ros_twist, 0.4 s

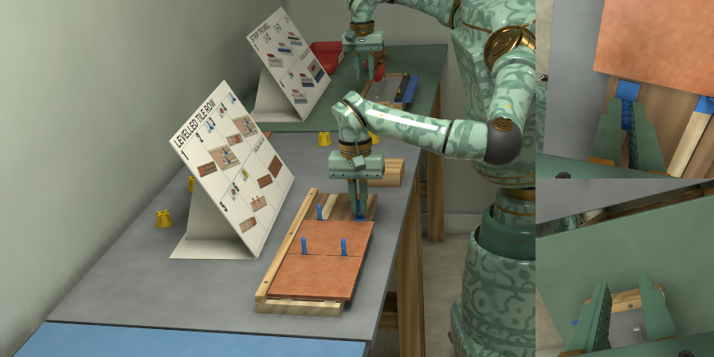R 399 -232 147, 0 0 -100, 97 -26 0, 26. L 487 443 53, 1 0 -100, 97 -25 1, 8. Base. Camera 602 2054 799, 4 -92 -38, -99 0 -10

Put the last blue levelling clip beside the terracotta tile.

right_twist: {linear: {x: 0.000, y: 0.000, z: 0.000}, angular: {x: 0.00, y: 0.00, z: 0.00}}
right_gripper: {position: 0.026}
left_twist: {linear: {x: 0.013, y: 0.045, z: 0.002}, angular: {x: -0.01, y: 0.01, z: 0.00}}
left_gripper: {position: 0.000}
cmd_vel: {linear: {x: 0.000, y: 0.000}, angular: {z: 0.000}}
